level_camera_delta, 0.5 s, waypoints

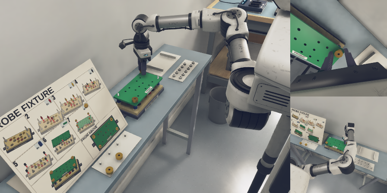R -21 620 1000, 0 100 0, -33 0 94, 35. Base. Camera 710, -1 61 79, 100 1 0

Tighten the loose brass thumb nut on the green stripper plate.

R500500500500385500500
